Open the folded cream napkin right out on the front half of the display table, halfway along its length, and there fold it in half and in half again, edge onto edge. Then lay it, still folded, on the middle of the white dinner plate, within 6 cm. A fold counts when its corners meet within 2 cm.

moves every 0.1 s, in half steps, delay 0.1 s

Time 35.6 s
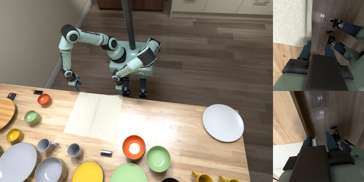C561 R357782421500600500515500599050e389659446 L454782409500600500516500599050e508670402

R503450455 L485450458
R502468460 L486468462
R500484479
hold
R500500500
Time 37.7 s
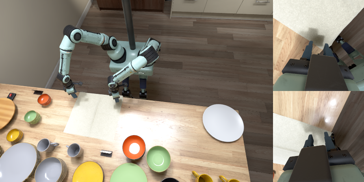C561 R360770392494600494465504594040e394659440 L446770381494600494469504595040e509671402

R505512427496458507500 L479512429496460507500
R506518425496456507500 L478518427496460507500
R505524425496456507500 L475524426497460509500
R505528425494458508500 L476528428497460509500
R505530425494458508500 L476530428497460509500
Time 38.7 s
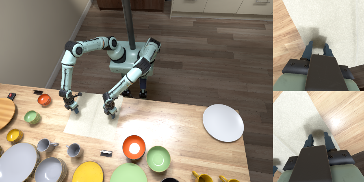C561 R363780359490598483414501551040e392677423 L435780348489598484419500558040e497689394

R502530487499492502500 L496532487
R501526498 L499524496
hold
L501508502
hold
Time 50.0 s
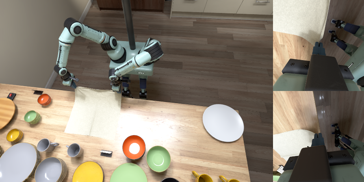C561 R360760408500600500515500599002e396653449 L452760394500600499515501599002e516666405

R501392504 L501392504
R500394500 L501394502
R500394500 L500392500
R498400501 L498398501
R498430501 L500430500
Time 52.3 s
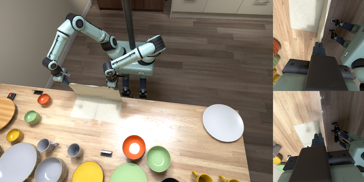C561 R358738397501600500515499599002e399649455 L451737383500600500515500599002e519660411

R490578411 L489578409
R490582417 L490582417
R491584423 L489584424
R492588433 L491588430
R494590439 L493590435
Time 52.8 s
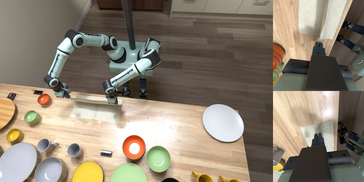C561 R356757377501600501515499599002e396665431 L449757363500600500515500599002e512677397

R495592443 L493592442
R493592444 L493592444
R494588445 L494588445
R493582450 L494580447
R494568454 L494568452
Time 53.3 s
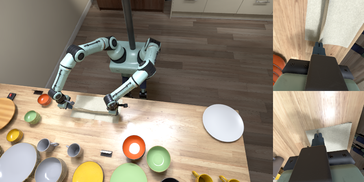C561 R355775366501600500515499599002e394680420 L447775351500600500515500599002e506690392

R494554460 L494554460
R496532472 L496534474
hold
L499502496
hold
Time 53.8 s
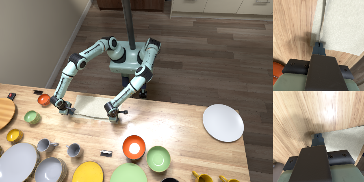C561 R354784359500600500515500599002e393693415 L446784345500600500515500599002e501700390

hold
hold
R500500500500500500518 L500500500500500500518
hold
hold
hold
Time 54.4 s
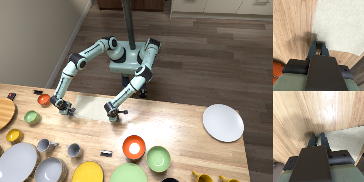C561 R354784359500600500515500599020e393692415 L446784345500600500515500599020e501700390

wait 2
R498506494 L500504494
R496510487 L500508485
R492510475 L501508475
R488504468 L500504466
R485500465 L501500462
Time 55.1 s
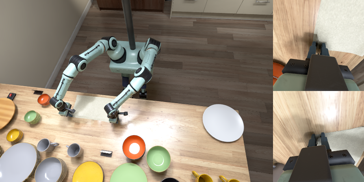C561 R353785356500600500515500599020e392698413 L447785341500600500515500599020e499704390

R486498467 L502498466
R490482480500498500500 L504480478
R495462497500496500500 L505460494500496500500
R500440513500494500500 L503440511
R504434520500494500500 L504436522500494500500e528450502
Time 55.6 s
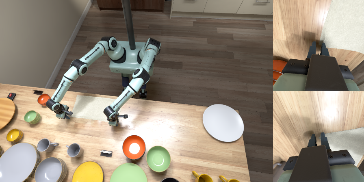C561 R351780353501600500513500599020e391702413 L447779337500600500513500599020e498703390

R503452518 L503454518
hold
hold
hold
hold
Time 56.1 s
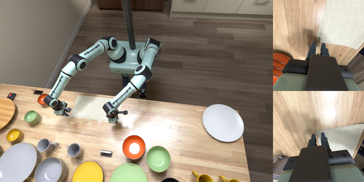C561 R352774355501600500512500599020e392694414 L448773339500600500511500599020e500699390

L498516521500500500480
L496536541
L495550545
L497552530
L496544507
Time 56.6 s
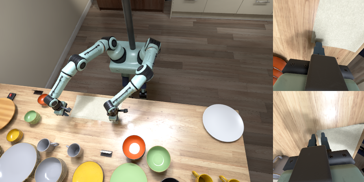C561 R351774355501600500512500599020e392695414 L447779345500600500511500599000e502698390

L498534492
L497520482
L496510478
L495504476
L497500476
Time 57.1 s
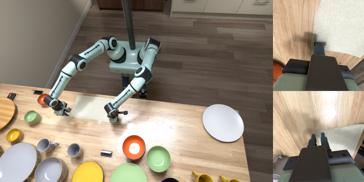C561 R352774355501600500512500599020e392695414 L446785343500600500511500599000e500702390

L497502482
L498502488
L498506494
hold
hold
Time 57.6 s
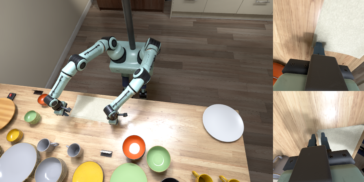C561 R351774355501600500512500599020e392695414 L446785340500600500511500599000e498705390

hold
L501494498
L501482498
L506468505500496500500
L512456517500492500500
L517452528500488500500
L519454530500488500500
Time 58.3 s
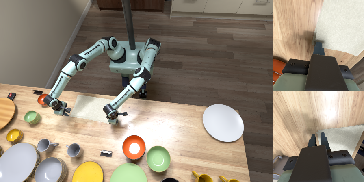C561 R351774355501600500512500599020e392695414 L447780341500600500509500600000e501699390

L515468521
hold
L501496504
hold
hold
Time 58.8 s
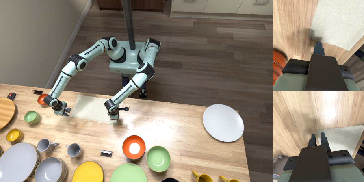C561 R351774355501600500512500599020e392695414 L449775345500600500504500600000e504694391

R528494496500484500512 L508496514497486505526
R556488491500468500500 L516490526493470511500e548460506
R581480486500456500500 L524486539491458513500
R586480488500456500500 L525484541490456514500
R584480487500456500500 L525484541491456513500
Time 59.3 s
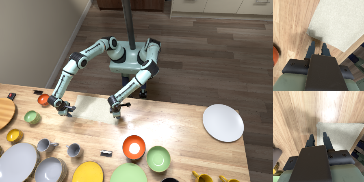C561 R361772353501600500494500600032e396689414 L452773349495600495487504599026e510688392

R582482488500456500500 L524484539491456513500
R584482487500454500500 L524484539491456513500
R586480487500454500500 L524486537491456513500
R584482489500456500500 L520488538490456514500
R582482488500456500500 L517490535491456513500
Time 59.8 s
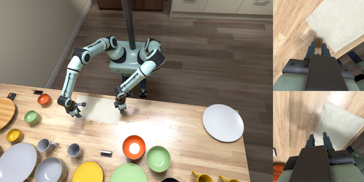C561 R379768351500600500460500592032e404680415 L457770358488598485454508589026e519675399

R584488487500456500500 L512492534492458515500
R586490487500454500500 L512494532492458515500
R592498487500454500500 L510498533490458514500
R598504487500454500500 L506500534487456512500e477462534
R604514485500454500500 L500504535487456512500e468468531
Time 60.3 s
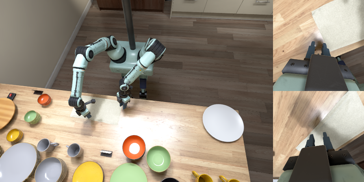C561 R401766348500600500429500570032e412675415 L460768366485595471426508566026e518662408

R610522483500454500500 L496510535487458512500
R616528482500454500500 L491514532488458514500
R616532484500454500500e542522479 L486518531487458512500
R616534484500454500500e541526477 L483520528487458512500
R614534482500454500500e545530476 L481522527487458512500
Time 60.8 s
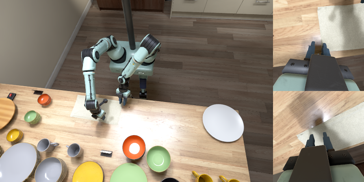C561 R423771344500600500410500545032e420677411 L458771373487590459409506542026e511659412

R614532482500454500500e551534476 L479522527486458515500
R607532482500456500500e552534478 L480522525486460515500
R576524489500470500500 L487516519490472509500
hold
hold
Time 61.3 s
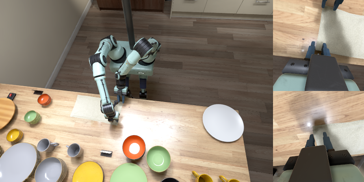C561 R445777341499600500401499515032e431684406 L454775378492585447401500515026e501663410

R500502500499500498500
R500500500
R502502499500500500495 L501504502
R508518498502500506500 L501520504
R515538493501500510500 L500538508
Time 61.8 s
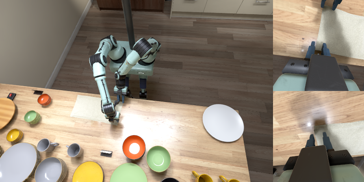C561 R446778341499600500401499515027e432685406 L454776378492585447401500515026e500664409

R515544493501500510500 L502542508
R509536495 L501536504
R504524499 L501526502
R500520500 L500522500
L500514500
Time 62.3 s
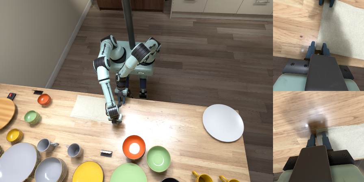C561 R448785340495600501401495515027e436690404 L454784379492585447401500515026e497670405

hold
R498506501
hold
hold
R498506501501500502473 L500506500500500500474
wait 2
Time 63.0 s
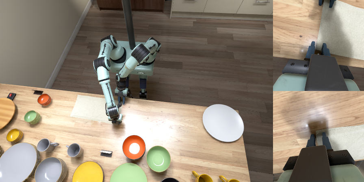C561 R448786340495600500401495515027e435691404 L454784379491584447401499515016e497670405

L502508501
R500506500502500499500
hold
hold
hold
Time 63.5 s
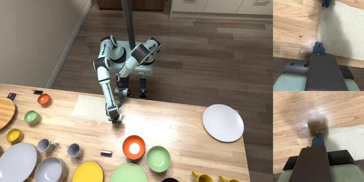C561 R448785340495600501401495515002e436691404 L454784379491584446401499515002e497670405

R496492501 L501492502
R494476500 L496476501
R492460500 L494460502502500499500
R494454500 L492456500
R496468501 L496470501
L496486501
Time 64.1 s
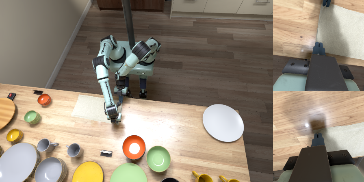C561 R446779340495600501401495515002e434687405 L453778379492585447401499515002e500665409

R500498500
hold
hold
hold
hold
R495526506499500496500
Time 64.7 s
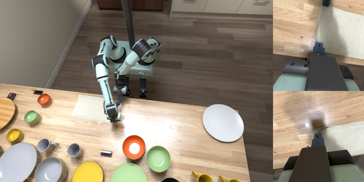C561 R446778340495600501401495515002e434686405 L453777379492585447401500515002e500665409

R494548508498500494500
R492548509
R499524504499500496500
R501506502
hold
